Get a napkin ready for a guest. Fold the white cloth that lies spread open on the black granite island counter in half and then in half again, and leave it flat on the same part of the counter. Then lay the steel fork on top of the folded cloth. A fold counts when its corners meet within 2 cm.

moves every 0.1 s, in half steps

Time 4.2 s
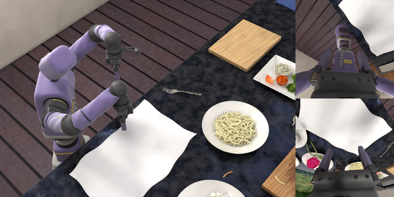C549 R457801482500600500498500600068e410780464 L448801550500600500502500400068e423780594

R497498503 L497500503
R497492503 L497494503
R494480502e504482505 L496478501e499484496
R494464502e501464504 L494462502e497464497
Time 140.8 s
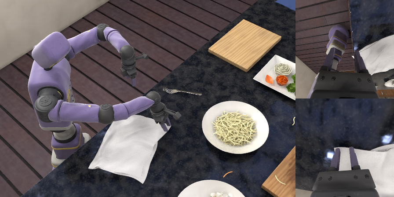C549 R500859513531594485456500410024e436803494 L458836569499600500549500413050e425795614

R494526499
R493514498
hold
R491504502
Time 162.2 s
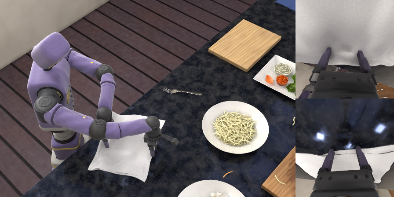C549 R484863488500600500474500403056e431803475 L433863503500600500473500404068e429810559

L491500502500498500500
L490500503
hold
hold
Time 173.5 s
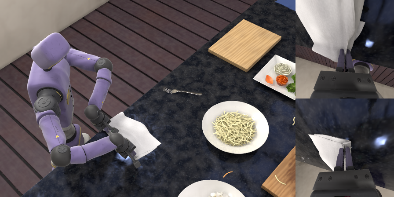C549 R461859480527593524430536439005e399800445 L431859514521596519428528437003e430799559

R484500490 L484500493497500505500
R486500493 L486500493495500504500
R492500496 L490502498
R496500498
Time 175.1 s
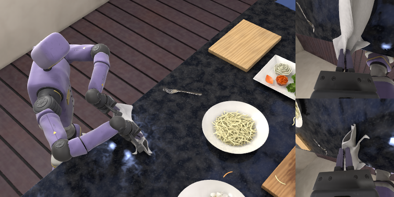C549 R472830484541586530429551450004e402793447 L446830521542586530430551450003e429781563

R550448510515516477500 L570448525513514479500
R555468507514516476500 L578466522515516477500
R558484504514518473500 L585482521515518474500
R560490500514520473500 L588488518514520473500
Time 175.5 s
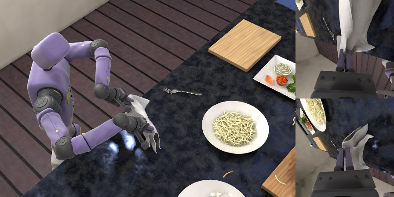C549 R485822486560574532435568466004e405793448 L464822526559574532435567465003e428778566

R560492500512520474500 L588490515513520471500
R560494500510520474500 L590492514511520473500e503508503
R561494502510520474500 L588494515510520474500
R557496503508520475500 L585496515508520475500
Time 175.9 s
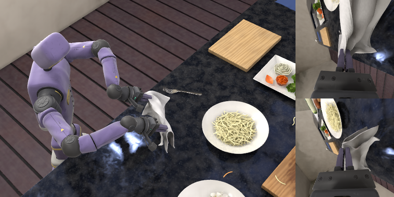C549 R500821485577558528445582481004e411794452 L485821528577558527445581480003e429779567

R552500504506518476500e533506524 L580500515508518478500
R545504504503514479500 L568500514506516479500
R535502505502512483500 L556500511505512481500
R525502505503510487500 L542502510504510486500
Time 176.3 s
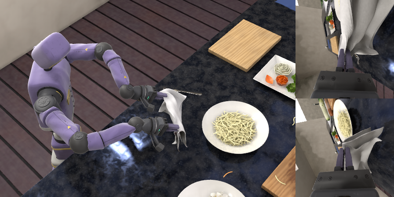C549 R511821486587545521456589490004e416796456 L501822530587545520456589489003e431785567

R518504503502508490500 L528500508502508490500
R507502502 L514500507
hold
hold
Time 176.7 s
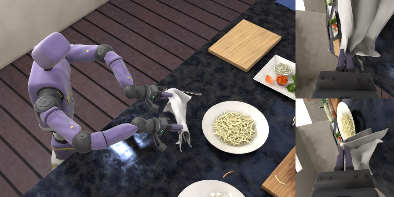C549 R514822486589541518460591492004e418798458 L505822530589541517460591492003e431787567

hold
hold
hold
hold
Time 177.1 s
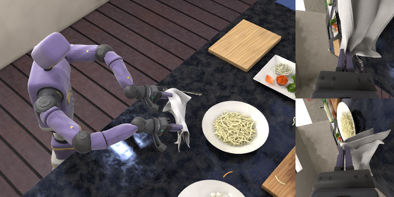C549 R514822486589541518460591492004e418798458 L505822530590541517460591492003e431787567

hold
hold
hold
hold
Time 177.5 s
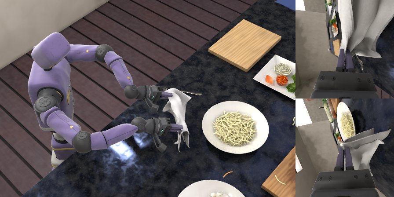C549 R514822486589541518460591492004e418798458 L505822530589541518460591492003e431787567

hold
hold
hold
hold
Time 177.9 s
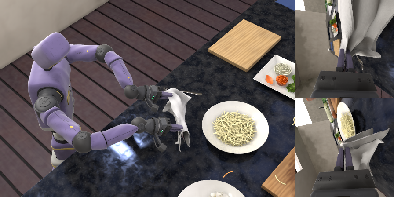C549 R514822486589541518460591492004e418798458 L505822530590541518460591492003e431787567

hold
R483514501 L481514502
R467530498 L467530498
R456540494 L456540497
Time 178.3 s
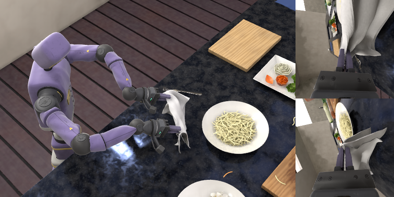C549 R511825485590541518460591492004e416800455 L502825530590541517460591492003e432788568

R450544492 L449544495
R444546492 L445544493
R441544492 L441542492
R437538490e455530477 L438536491
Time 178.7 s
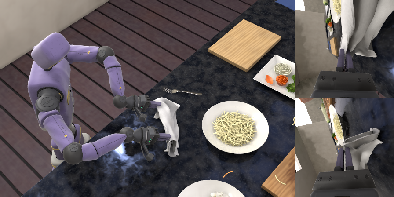C549 R500835483590541518460591493004e407806450 L491835528590541517460591492003e432790568

R434530489e451528478 L436528491
R431522489e448514478 L433522491
R431518489e451504481 L433518491
R438520491498500504500e460498486 L440518493501500504500e498518488
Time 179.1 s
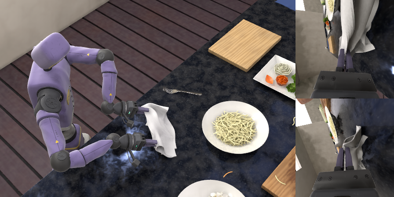C549 R485840480590541518460591492004e395809444 L477841525590541517460591492003e432792565

R447522492498500507500e467502491 L448520494499500506500
R451528491499500508500e468504493 L452528493499498508500
R451542491497500513500e472506495 L452540493499498514500
R451550491496500517500e479504497 L452550493497500518500
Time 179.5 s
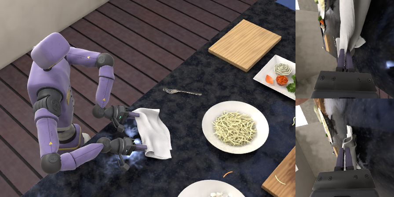C549 R475847478586547517454588491004e387809442 L466848523586547517454588491003e431797563

R455550493495500522500 L455548496495500522500
R459544495495500525500 L462542498495500525500
R468534496495500522500 L472532497495500522500
R477524498496500517500 L480522498497500515500
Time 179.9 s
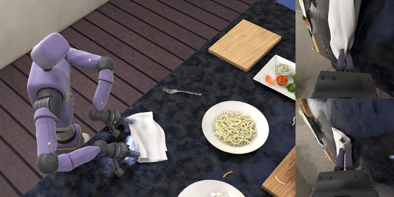C549 R467857477577561516440579489004e385807442 L458857521577562515440579488003e431802563

L488510502499500508500
R493502501
hold
hold
